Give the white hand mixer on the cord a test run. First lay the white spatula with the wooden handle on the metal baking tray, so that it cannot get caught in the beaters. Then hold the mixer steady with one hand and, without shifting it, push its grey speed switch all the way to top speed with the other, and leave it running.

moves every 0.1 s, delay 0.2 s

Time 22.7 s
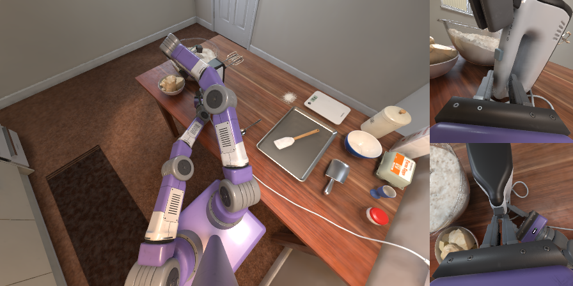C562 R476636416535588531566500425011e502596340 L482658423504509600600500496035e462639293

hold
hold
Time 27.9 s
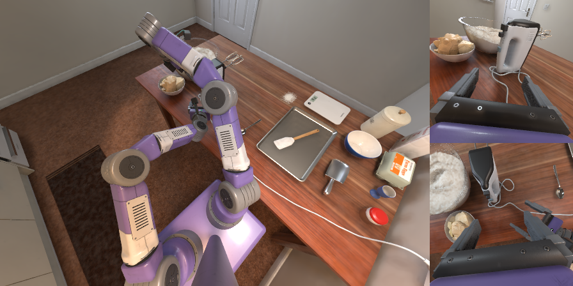C562 R469613397535588531566500425094e501584331 L481647389503527596600500497094e438597281

hold
hold
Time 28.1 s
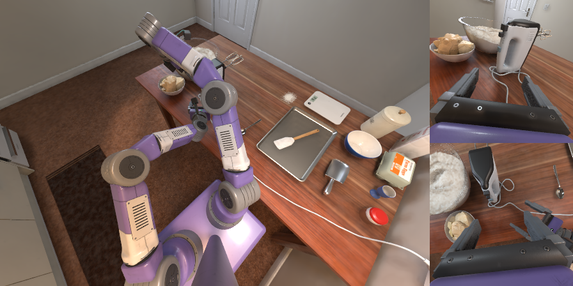C562 R469613397535588531566500425094e501584331 L481647389503527596600500497094e438597281

hold
hold
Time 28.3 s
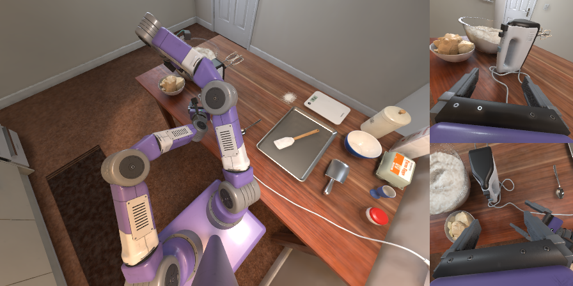C562 R469613397535588532566500425094e501584331 L481647389503527596600500497094e438597281

hold
hold
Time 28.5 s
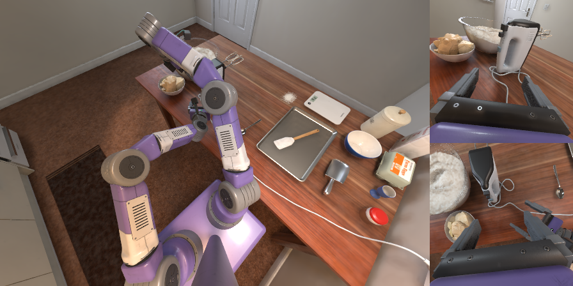C562 R469613397535588532566500425094e501584331 L481647389503527596600500497094e438597281

hold
hold
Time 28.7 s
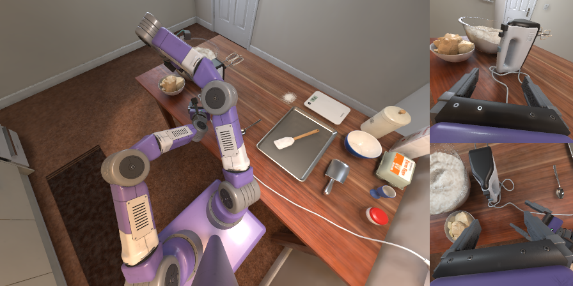C562 R469613397535588531566500425094e501584331 L481647389503527596600500497094e438597281

hold
hold
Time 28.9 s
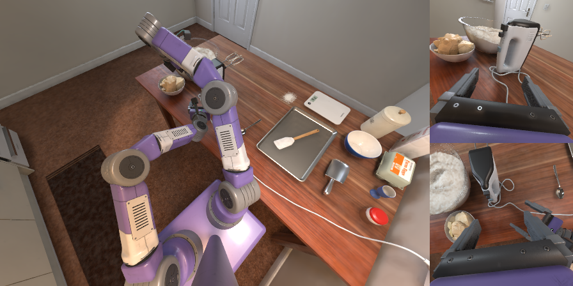C562 R469613397535588532566500425094e501584331 L481647389503527596600500497094e438597281

hold
hold
